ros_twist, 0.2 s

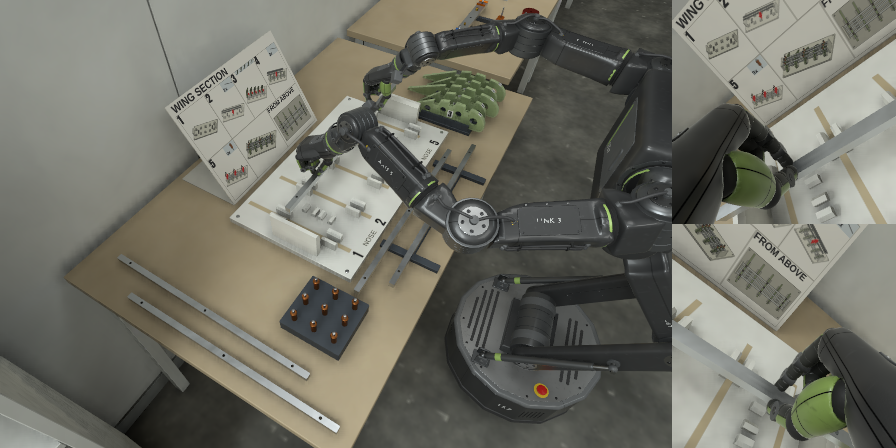R 683 -78 127, 2 -1 -100, 100 -8 2, 2, tips 16 35 124, 16 58 126, 6 45 63, -10 43 56, -22 41 51. L 709 232 131, 2 1 -100, -100 6 -2, 0, tips 16 -44 122, 16 -58 124, 6 -45 63, -10 -43 56, -22 -42 51. Base. Camera 343 897 884, 26 -56 -78, -90 -43 0

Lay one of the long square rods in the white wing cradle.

right_twist: {linear: {x: 0.003, y: -0.004, z: -0.059}, angular: {x: 0.02, y: 0.01, z: 0.00}}
right_gripper: {position: 0.000}
right_thumb: {thumb_x: 0.000, thumb_y: 0.000, thumb_z: 0.000}
right_index: {index_x: 0.000, index_y: 0.000, index_z: 0.000}
right_middle: {middle_x: 0.000, middle_y: 0.000, middle_z: 0.000}
right_ring: {ring_x: 0.000, ring_y: 0.000, ring_z: 0.000}
right_little: {little_x: 0.000, little_y: 0.000, little_z: 0.000}
left_twist: {linear: {x: -0.001, y: -0.003, z: -0.062}, angular: {x: 0.01, y: 0.00, z: -0.01}}
left_gripper: {position: 0.000}
left_thumb: {thumb_x: 0.000, thumb_y: 0.000, thumb_z: 0.000}
left_index: {index_x: 0.000, index_y: 0.000, index_z: 0.000}
left_middle: {middle_x: 0.000, middle_y: 0.000, middle_z: 0.000}
left_ring: {ring_x: 0.000, ring_y: 0.000, ring_z: 0.000}
left_little: {little_x: 0.000, little_y: 0.000, little_z: 0.000}
cmd_vel: {linear: {x: 0.000, y: 0.000}, angular: {z: 0.00}}
